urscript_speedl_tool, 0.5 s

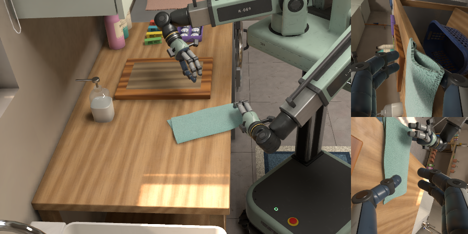R -11 915 1373, 42 56 -71, 28 -83 -49, 27, tips 0 -22 145, 12 21 146, -12 22 146. L 140 1027 1281, -27 24 93, 6 97 -23, 34, tips 0 26 145, 12 -25 146, -12 -25 146. Camera 1051, -6 62 78, 100 9 0

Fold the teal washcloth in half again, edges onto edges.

speedl(in_tool([0.000, 0.000, 0.000, 0.00, 0.00, 0.00]), a=5) # right
rq_move(201) # right
set_thumb([0.000, 0.000, 0.000]) # right
set_index([0.000, 0.000, 0.000]) # right
set_middle([0.000, 0.000, 0.000]) # right
speedl(in_tool([0.001, 0.003, -0.009, 0.28, 0.02, 0.01]), a=5) # left
rq_move(223) # left
set_thumb([0.000, -0.012, 0.000]) # left
set_index([0.000, 0.009, 0.000]) # left
set_middle([0.000, 0.011, 0.000]) # left
